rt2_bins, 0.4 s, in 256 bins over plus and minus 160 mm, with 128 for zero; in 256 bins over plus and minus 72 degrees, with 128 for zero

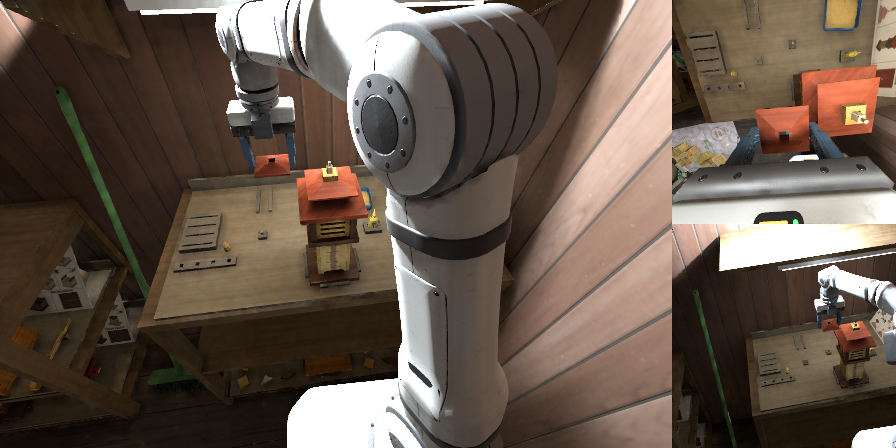R 511 223 381, 0 -1 -100, 3 -100 1, 69. Head -6 46. Camera 3 142 722, 69 -7 -72, -10 -100 0

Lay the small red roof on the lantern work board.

0 130 178 92 128 128 128 104 128 128
